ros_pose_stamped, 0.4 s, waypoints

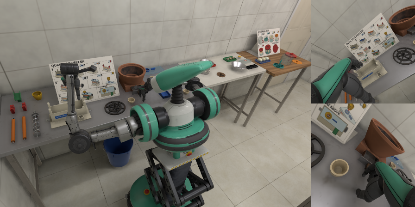R 503 10 21, 0 0 -100, 100 -4 0, 26, tips 15 19 124, 15 75 125, 7 43 74, -10 40 66, -22 39 60. L 375 463 285, 0 0 -100, -100 0 0, 96, tips 15 12 123, 21 -106 124, 4 -106 125, -13 -107 122, -28 -104 102. Base. Camera -533 532 920, 66 -41 -63, -47 -88 9
right_pose: {position: {x: 0.5030, y: 0.0103, z: 0.0207}, orientation: {x: 0.722, y: 0.692, z: -0.001, w: 0.001}}
right_gripper: {position: 0.0255}
right_thumb: {thumb_x: 0.0149, thumb_y: 0.0186, thumb_z: 0.1241}
right_index: {index_x: 0.0150, index_y: 0.0748, index_z: 0.1255}
right_middle: {middle_x: 0.0067, middle_y: 0.0434, middle_z: 0.0737}
right_ring: {ring_x: -0.0100, ring_y: 0.0400, ring_z: 0.0659}
right_little: {little_x: -0.0215, little_y: 0.0391, little_z: 0.0596}
left_pose: {position: {x: 0.3755, y: 0.4633, z: 0.2847}, orientation: {x: 0.707, y: -0.707, z: 0.000, w: 0.001}}
left_gripper: {position: 0.0960}
left_thumb: {thumb_x: 0.0150, thumb_y: 0.0120, thumb_z: 0.1231}
left_index: {index_x: 0.0211, index_y: -0.1057, index_z: 0.1242}
left_middle: {middle_x: 0.0040, middle_y: -0.1062, middle_z: 0.1253}
left_ring: {ring_x: -0.0126, ring_y: -0.1069, ring_z: 0.1215}
left_little: {little_x: -0.0281, little_y: -0.1044, little_z: 0.1022}
base: {forward: 0.0000, left: 0.0000, turn_left: 0.000}

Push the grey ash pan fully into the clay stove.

right_pose: {position: {x: 0.5399, y: 0.0097, z: 0.0266}, orientation: {x: 0.722, y: 0.692, z: -0.001, w: 0.001}}
right_gripper: {position: 0.0249}
right_thumb: {thumb_x: 0.0150, thumb_y: 0.0186, thumb_z: 0.1241}
right_index: {index_x: 0.0151, index_y: 0.0741, index_z: 0.1254}
right_middle: {middle_x: 0.0067, middle_y: 0.0434, middle_z: 0.0738}
right_ring: {ring_x: -0.0100, ring_y: 0.0400, ring_z: 0.0660}
right_little: {little_x: -0.0211, little_y: 0.0393, little_z: 0.0585}
left_pose: {position: {x: 0.3753, y: 0.4634, z: 0.2848}, orientation: {x: 0.707, y: -0.707, z: 0.000, w: 0.000}}
base: {forward: -0.0001, left: 0.0001, turn_left: 0.000}
